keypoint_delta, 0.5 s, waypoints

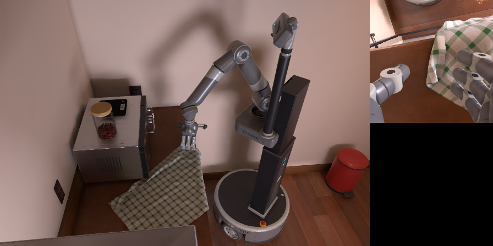R 15 1190 1255, 2 99 10, -16 10 -98, 68, tips 0 -47 176, 30 45 177, 0 44 178, -30 44 178. Camera 2166, -1 64 77, 100 1 0

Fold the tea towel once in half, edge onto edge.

R489495466491509445503494523t500519500i500481500m500480500r500481500
